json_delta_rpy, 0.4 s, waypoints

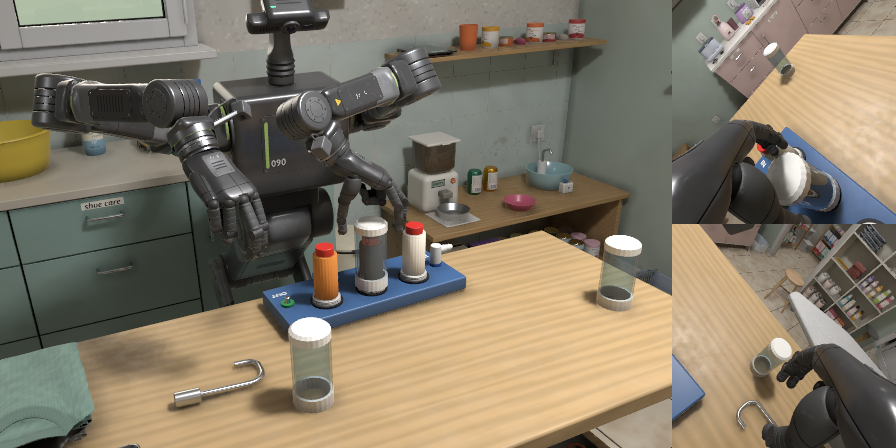R 581 -272 202, 0 0 -100, 94 34 0, 50, tips 15 14 124, 24 79 126, 6 80 125, -10 40 66, -21 39 59. L 514 -23 155, 0 0 -100, -31 -95 0, 80, tips 15 1 124, 24 -95 126, 6 -94 126, -10 -40 66, -22 -39 59. Camera 1400 -473 576, -85 37 -39, 41 91 -3

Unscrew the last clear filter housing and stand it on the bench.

{"right": {"position": {"x": 0.2, "y": 0.1, "z": 0.8}, "thumb": {"thumb_x": -0.1, "thumb_y": -0.1, "thumb_z": 0.0}, "index": {"index_x": -0.1, "index_y": -0.5, "index_z": 0.0}, "middle": {"middle_x": 0.0, "middle_y": 0.1, "middle_z": 0.0}, "ring": {"ring_x": -0.1, "ring_y": -0.1, "ring_z": 0.7}, "little": {"little_x": 0.3, "little_y": -0.8, "little_z": 0.0}}, "left": {"position": {"x": 0.2, "y": 0.9, "z": -0.3}, "rotation": {"roll": -0.1, "pitch": 0.2, "yaw": -40.7}, "thumb": {"thumb_x": 0.1, "thumb_y": 0.8, "thumb_z": 0.0}, "index": {"index_x": 0.0, "index_y": -0.4, "index_z": -0.1}, "middle": {"middle_x": 0.0, "middle_y": -0.7, "middle_z": 0.0}, "ring": {"ring_x": 0.0, "ring_y": -0.2, "ring_z": -0.5}, "little": {"little_x": 0.2, "little_y": 0.0, "little_z": -0.2}}}
